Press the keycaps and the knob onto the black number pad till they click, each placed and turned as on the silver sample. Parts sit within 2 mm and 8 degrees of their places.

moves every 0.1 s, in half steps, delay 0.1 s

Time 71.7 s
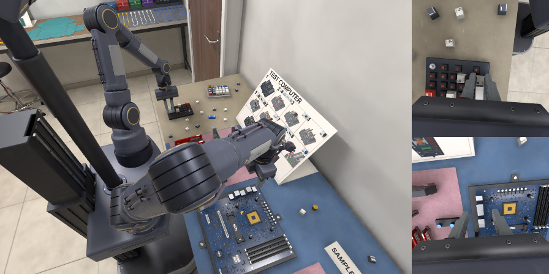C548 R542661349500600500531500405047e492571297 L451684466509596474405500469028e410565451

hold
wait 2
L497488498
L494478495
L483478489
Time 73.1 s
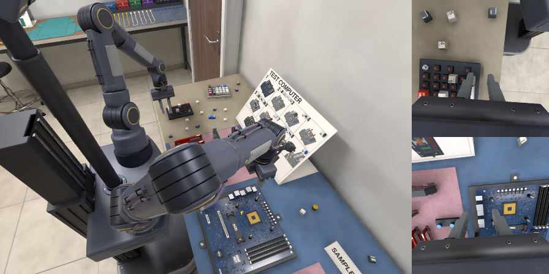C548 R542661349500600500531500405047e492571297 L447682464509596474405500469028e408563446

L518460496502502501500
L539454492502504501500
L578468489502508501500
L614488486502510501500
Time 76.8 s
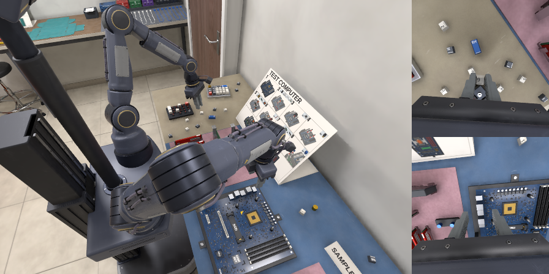C548 R542661349500600500531500405047e492571297 L487675466518598493464500407018e423566452

L403504529500414500500
L415512526499424502500
L441524515499446502500
L467532507500472500500
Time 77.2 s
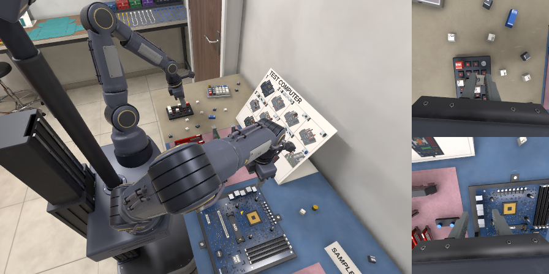C548 R542661349500600500531500405047e492571297 L467678472519598505526500403018e411562443

L486524502502488501500
hold
hold
hold
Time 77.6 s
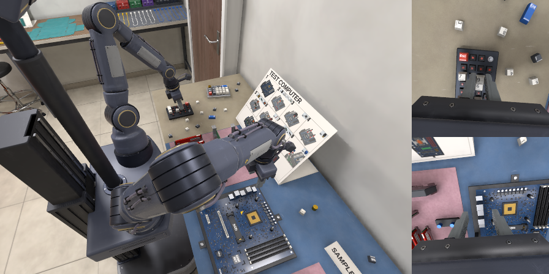C548 R542661349500600500531500405047e492571297 L466681472518598506531500405018e412562445

L498506499
L498514499
L498516499
L497510500
L497504500
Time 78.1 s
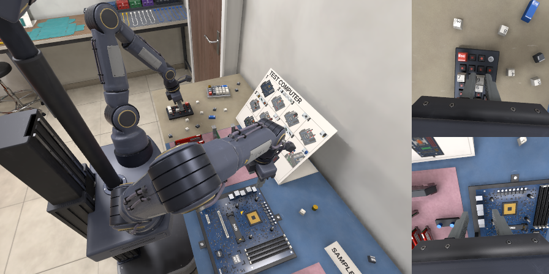C548 R542661349500600500531500405047e492571297 L466684472518598506531500405018e414563446

hold
hold
L498500499500500500510
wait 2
L498498499
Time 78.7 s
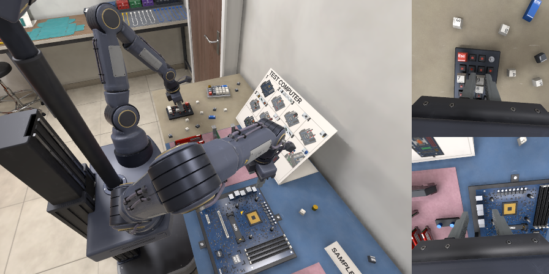C548 R542661349500600500531500405047e492571297 L466685472518598506531500405018e415563447

hold
hold
L498496499
L500488497
L502480494
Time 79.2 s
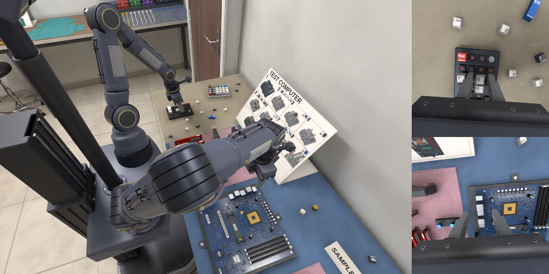C548 R542661349500600500531500405047e492571297 L465684472518598506531500405028e414563446

L509480482
L515488474
L511504478
L504514491
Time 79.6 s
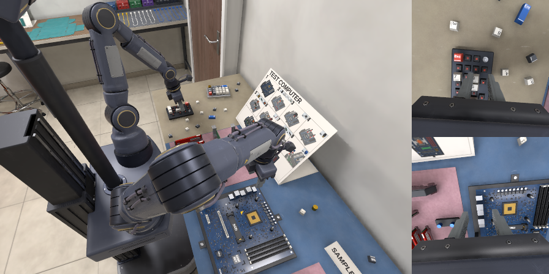C548 R542661349500600500531500405047e492571297 L468681468518598506531500405028e413562445

L500512497
hold
hold
L497492500
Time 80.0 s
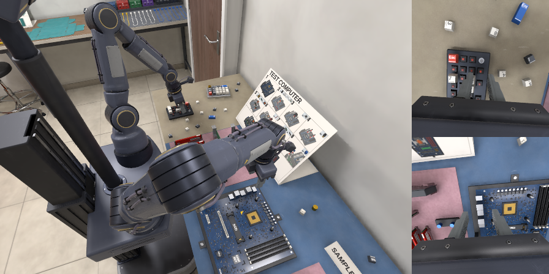C548 R542661349500600500531500405047e492571297 L468683468518598507531501405028e414562445

L500478500498498499500
L515466504498488503500
L535466507496474509500
L570480513491450516500
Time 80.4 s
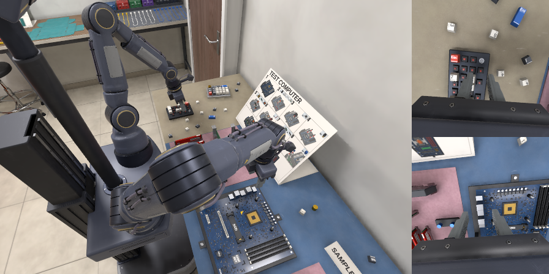C548 R542661349500600500531500405047e492571297 L470678468516599506537500407028e414562444

L598494520486428522500
L614500522480416523500
L614502522477414520500e623554543
L608520520475418516500e614568544
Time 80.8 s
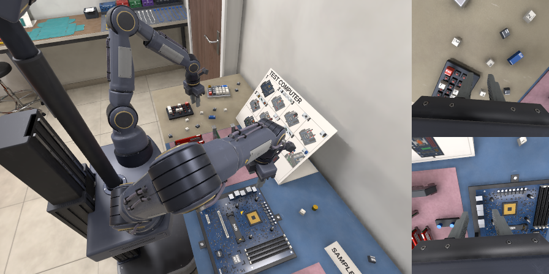C548 R542661349500600500531500405047e492571297 L491677473499600498578500438028e438570453

L597540518477428510500
L568548514484448505500
L536544509492472501500
L512538504497490498500
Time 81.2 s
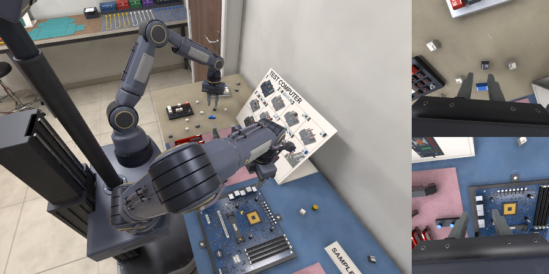C548 R542661349500600500531500405047e492571297 L509685476495598482598501479028e454583459

L503536500500496497500
L498522499
hold
L497498500
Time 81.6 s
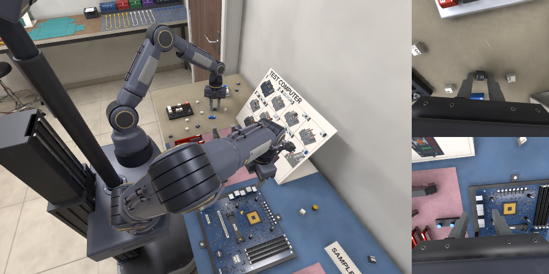C548 R542661349500600500531500405047e492571297 L510691476496598481598500482028e456585460

hold
L498498499500500500488
L498498499
hold
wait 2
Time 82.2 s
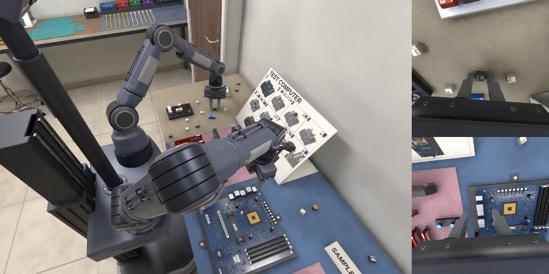C548 R542661349500600500531500405047e492571297 L510691476496598481598500481019e456585460

hold
L498496499
L498478499
L497458500
L486444499500496500500
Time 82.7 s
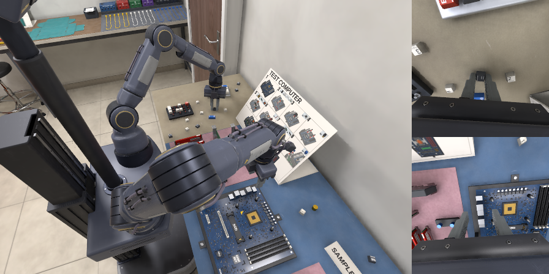C548 R542661349500600500531500405047e492571297 L510688476496598481598500481018e454583459

L468440496500488500500
L439452494500476500500
L412470493500464500500
L400488492500460500500
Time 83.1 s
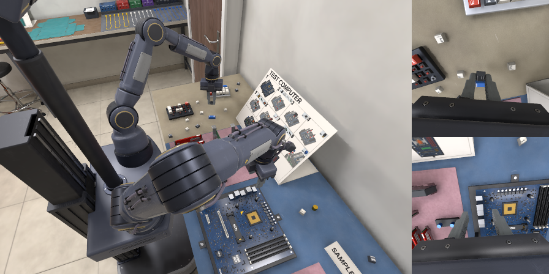C548 R542661349500600500531500405047e492571297 L501678476499598481600500493018e442574456

L400496492500460500500
L408498493500462500500
L418502493499466502500
L439516494499476502500
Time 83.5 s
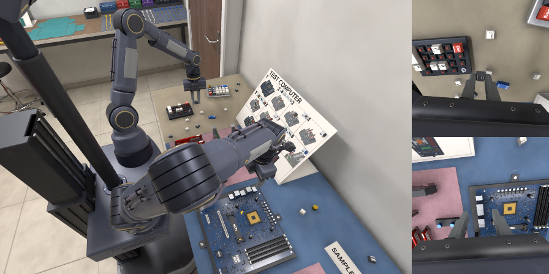C548 R542661349500600500531500405047e492571297 L483677474504598482598499519018e431568452

L467528497500486500500
L487522500
hold
hold
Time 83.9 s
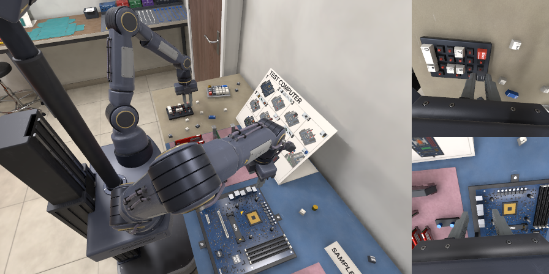C548 R542661349500600500531500405047e492571297 L475681474506598482595500531018e428567452

hold
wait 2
L500498497
hold
hold
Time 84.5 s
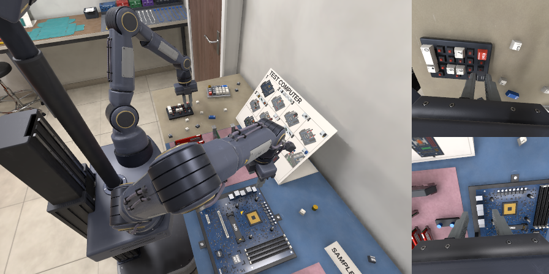C548 R542661349500600500531500405047e492571297 L475681474506598482595500531018e428567452

hold
L498508499
L497516500500498500500
L497516500
L498510499
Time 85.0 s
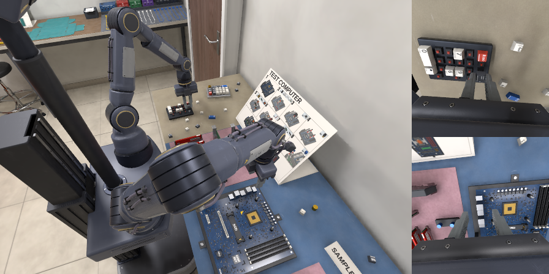C548 R542661349500600500531500405047e492571297 L475684474506598482595500531018e429568453

hold
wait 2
L498498499500500500510
hold
hold
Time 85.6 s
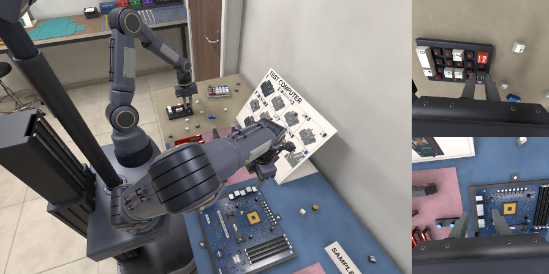C548 R542661349500600500531500405047e492571297 L475684474506598482595500531023e429568453

hold
L500494500
L500482500
L510478500
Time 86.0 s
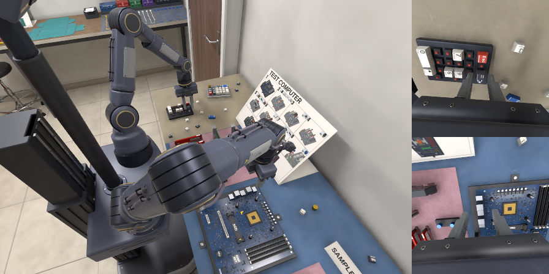C548 R542661349500600500531500405047e492571297 L475683474506598482595500531028e429568453

L526484502
L530498503
L516510502
L503512500
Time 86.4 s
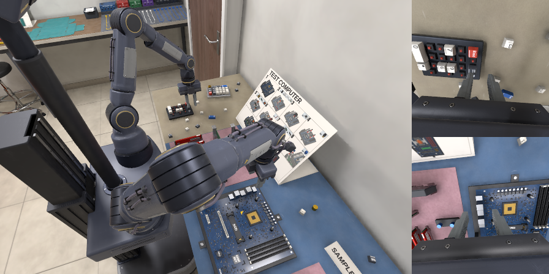C548 R542661349500600500531500405047e492571297 L480682475506598482595500531028e432569453

hold
L497504498
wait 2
L497490498
L502480497500504500500
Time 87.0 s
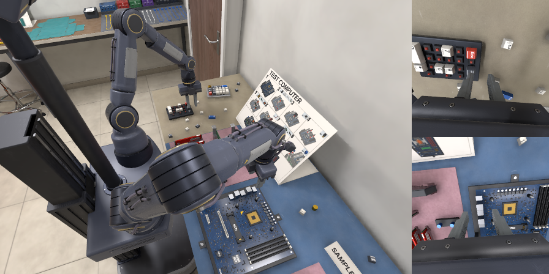C548 R542661349500600500531500405047e492571297 L480683475506598482595500531028e431569453

L529474485500518500500
L558482474500534500500
L562504472500536500500
L547526478500528500500
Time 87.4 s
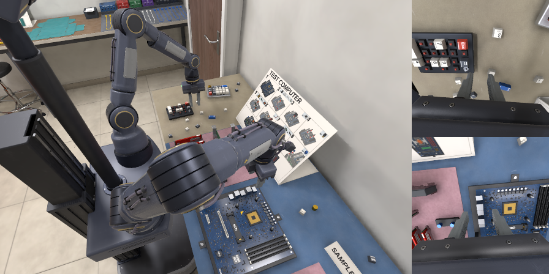C548 R542661349500600500531500405047e492571297 L488679471503598481599500516028e437570453

L525536487501516498500
L508538496
L498540499
L497536500
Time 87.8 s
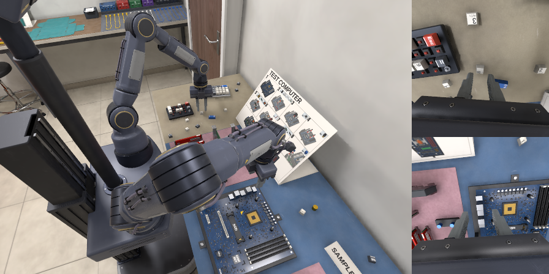C548 R542661349500600500531500405047e492571297 L493685469501598481600500506028e442573455

L497522500
hold
hold
hold
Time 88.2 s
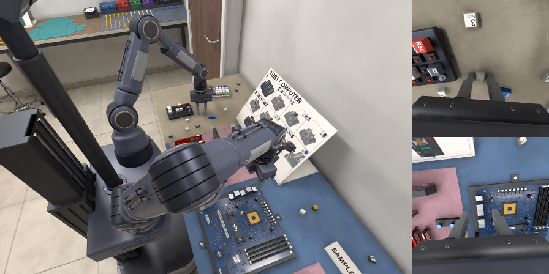C548 R542661349500600500531500405047e492571297 L493691469501598481600500506028e444575457

L498498499500500500488
hold
hold
hold
L498496499
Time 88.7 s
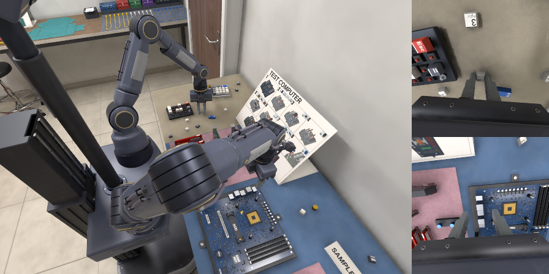C548 R542661349500600500531500405047e492571297 L493691469501598481600500506018e444575456

L498480499
L498460499500502500500
L494442501500512500500
L489440502500528500500
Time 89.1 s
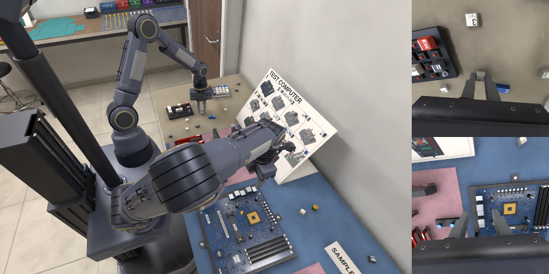C548 R542661349500600500531500405047e492571297 L492685469501598481600500505018e441572454

L479454504500556500500
L470474507500580500500
L464490508500592500500
L464496508500596500500
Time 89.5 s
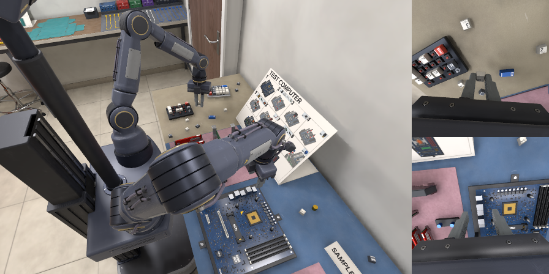C548 R542661349500600500531500405047e492571297 L488677470493598483592500461018e436570454

L464500508499594502500
L466500509499594502500
L464498511500596500500
L464498508501596498500
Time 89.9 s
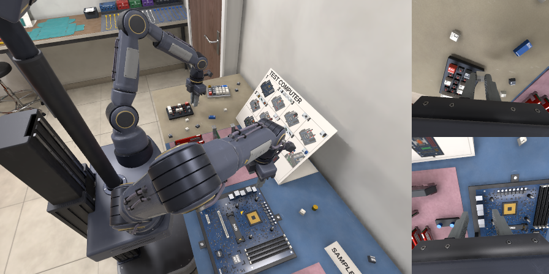C548 R542661349500600500531500405047e492571297 L481677472483598491546500411018e433570455

L464498508501596498500
L464498508502594501500
L466498509502594501500
L466498509500594500500
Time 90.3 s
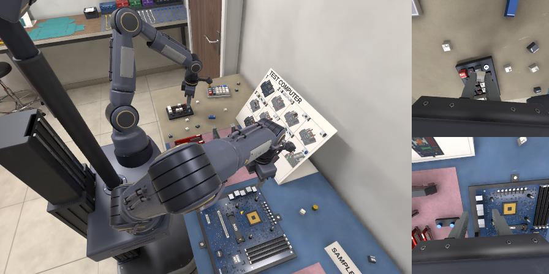C548 R542661349500600500531500405047e492571297 L473677474481598504478500403018e427567453

L466500509500592500500
L464500508500594500500
L467498507500590500500
L470500507500580500500
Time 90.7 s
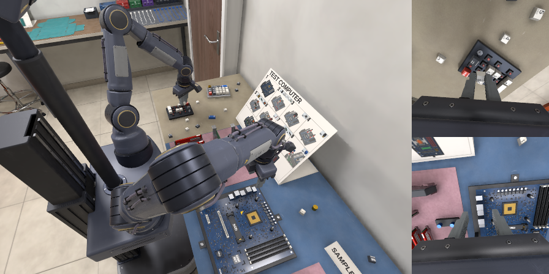C548 R542661349500600500531500405047e492571297 L466677476488598515422500438018e419565449

L479514504500554500500
L489526502500530500500
L496522499
L498508499500504500500
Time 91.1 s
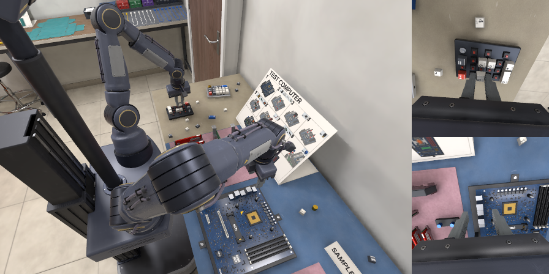C548 R542661349500600500531500405047e492571297 L463681477494598518405500469018e417565450

hold
hold
L498506499
L498514499
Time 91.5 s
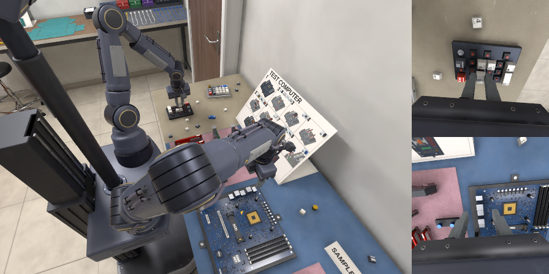C548 R542661349500600500531500405047e492571297 L463681477494598518405500469018e417565450

L497514498
L497508500
L497502500
L498500499
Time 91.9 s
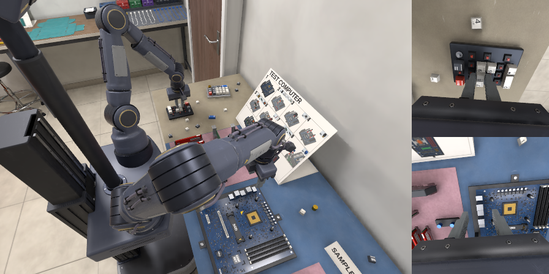C548 R542661349500600500531500405047e492571297 L463684477494598518405500469018e419566451

hold
hold
L498498499500500500510
hold
hold
